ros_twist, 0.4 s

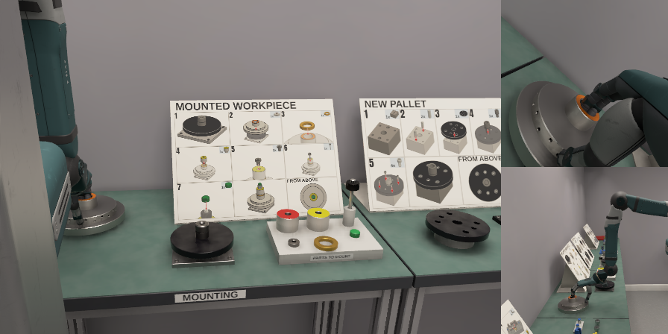R 617 -53 51, 32 -4 -95, 94 -11 32, 51, tips 15 12 125, 22 78 125, 8 78 126. Camera -328 -173 483, 90 -26 -35, -27 -96 3

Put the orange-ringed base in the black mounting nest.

twist: {linear: {x: -0.001, y: 0.000, z: 0.012}, angular: {x: 0.00, y: 0.00, z: 0.00}}
gripper: {position: 0.037}
thumb: {thumb_x: 0.000, thumb_y: 0.003, thumb_z: -0.003}
index: {index_x: 0.003, index_y: 0.002, index_z: 0.000}
middle: {middle_x: 0.000, middle_y: 0.000, middle_z: 0.000}
